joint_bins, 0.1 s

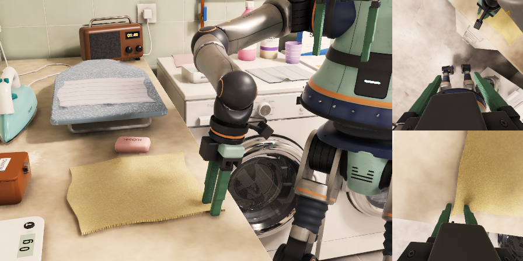R joints 78 24 -83 67 -111 89 -99, 568 -190 15, 10 -14 -99, -63 -77 5, 30. L joints 118 5 -83 87 -62 100 -94, 344 -38 282, 0 0 -100, 0 -100 0, 80. Torso joints 342. Camera 1206 145 472, -80 -46 -39, -50 86 1

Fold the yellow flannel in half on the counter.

128 129 128 129 128 129 129 95 128 128 128 128 128 128 128 255 128
